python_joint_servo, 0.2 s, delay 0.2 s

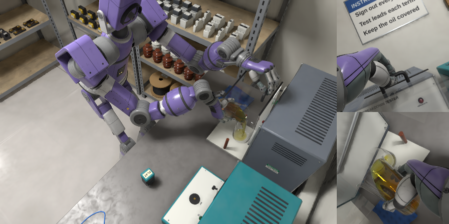R joints 65 -11 -38 84 16 -84 137, 571 183 939, 31 87 -39, 32 -48 -82, 70, tips 15 6 124, 21 90 125, 4 91 125, -12 93 122. L joints 78 16 -16 101 16 -62 23, 696 127 1193, 71 -23 -67, -69 0 -73, 0, tips 15 -40 124, 20 -52 123, 5 -47 122, -12 -50 120. Torso joints 429. Camera 781 -561 1845, -38 48 -79, 79 62 0
right.servo_j([1.141, -0.196, -0.657, 1.463, 0.283, -1.471, 2.391])
right.gripper.move(0.070)
right.move_thumb(0.015, 0.006, 0.124)
right.move_index(0.021, 0.090, 0.125)
right.move_middle(0.004, 0.091, 0.125)
right.move_ring(-0.012, 0.093, 0.122)
left.servo_j([1.356, 0.281, -0.285, 1.766, 0.274, -1.081, 0.408])
left.gripper.move(0.000)
left.move_thumb(0.015, -0.040, 0.124)
left.move_index(0.020, -0.052, 0.123)
left.move_middle(0.005, -0.047, 0.122)
left.move_ring(-0.012, -0.050, 0.120)
torso.move(0.429)

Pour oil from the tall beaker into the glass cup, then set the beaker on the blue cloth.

right.servo_j([1.195, -0.161, -0.694, 1.451, 0.378, -1.482, 2.453])
right.gripper.move(0.055)
right.move_thumb(0.017, 0.041, 0.119)
right.move_index(0.021, 0.068, 0.124)
right.move_middle(0.004, 0.078, 0.124)
right.move_ring(-0.012, 0.088, 0.122)
left.servo_j([1.360, 0.282, -0.284, 1.773, 0.275, -1.091, 0.409])
left.move_thumb(0.015, -0.054, 0.118)
left.move_index(0.020, -0.044, 0.119)
left.move_middle(0.005, -0.042, 0.118)
left.move_ring(-0.012, -0.051, 0.120)
